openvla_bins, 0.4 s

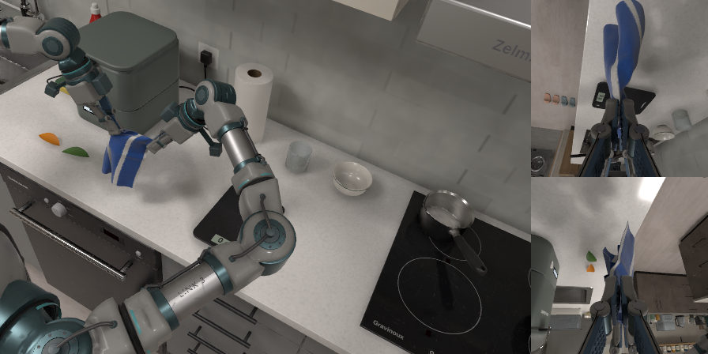R -254 -73 1017, -70 39 59, -22 67 -71, 2. L -344 -113 1005, 30 73 61, 22 -68 70, 2. Base. Camera 931, 14 -69 -71

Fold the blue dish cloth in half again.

123 106 100 113 168 126 1 126 122 127 115 164 128 0 128 128 128
